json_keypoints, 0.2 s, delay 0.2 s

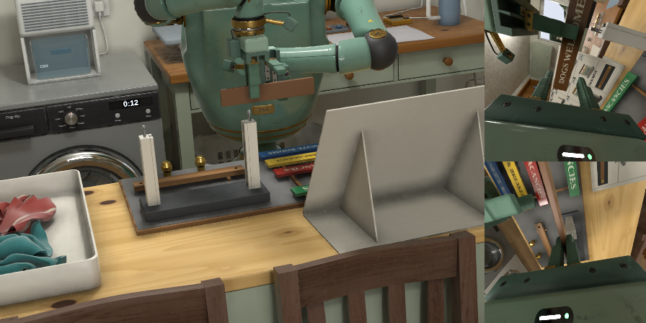R 589 -60 1101, -1 0 -100, 99 17 -1, 7. L 527 6 1094, 99 17 -1, -1 0 -100, 47. Camera 2184 -195 1550, -93 6 -35, 9 99 -7
{"right": {"points": [590.6, -60.0, 1221.0, 576.3, -62.2, 1101.2, 602.7, -57.6, 1100.9]}, "left": {"points": [408.6, -13.8, 1095.1, 526.6, 6.2, 1060.6, 527.2, 6.4, 1127.4]}}

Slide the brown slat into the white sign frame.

{"right": {"points": [608.5, -118.5, 1220.8, 598.5, -120.1, 1100.8, 618.2, -116.7, 1100.8]}, "left": {"points": [390.6, -16.3, 1098.4, 504.8, 2.9, 1052.5, 511.7, 4.1, 1119.0]}}
